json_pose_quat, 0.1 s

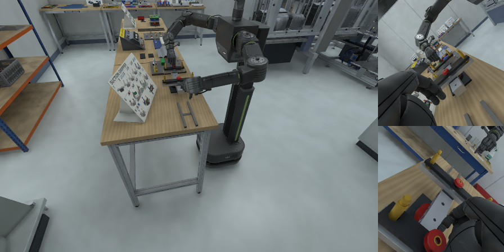R 444 -151 1011, -2 2 -100, 0 100 2, 18, tips 12 19 105, 13 62 106, 5 37 62, -8 34 55, -18 33 50. L 445 355 1070, 0 -34 -94, -1 94 -34, 52, tips 13 -7 105, 20 -71 106, 6 -72 105, -9 -34 55, -18 -33 50. Base. Camera 655 1177 1595, -19 -71 -67, -97 23 2
{"right": {"position": [0.444, -0.151, 1.011], "rotation": [0.009, -0.001, -1.000, -0.010], "gripper": 0.018, "thumb": [0.012, 0.019, 0.105], "index": [0.013, 0.062, 0.106], "middle": [0.005, 0.037, 0.062], "ring": [-0.008, 0.034, 0.055], "little": [-0.018, 0.033, 0.050]}, "left": {"position": [0.445, 0.355, 1.070], "rotation": [0.003, 0.002, -0.985, 0.173], "gripper": 0.052, "thumb": [0.013, -0.007, 0.105], "index": [0.020, -0.071, 0.106], "middle": [0.006, -0.072, 0.105], "ring": [-0.009, -0.034, 0.055], "little": [-0.018, -0.033, 0.050]}, "base": [0.000, 0.000, 0.000]}

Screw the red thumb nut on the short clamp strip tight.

{"right": {"gripper": 0.002, "thumb": [0.012, 0.022, 0.105], "index": [0.013, 0.057, 0.106], "ring": [-0.009, 0.034, 0.055], "little": [-0.017, 0.033, 0.050]}, "left": {"index": [0.020, -0.072, 0.106], "ring": [-0.009, -0.034, 0.056], "little": [-0.017, -0.033, 0.050]}}
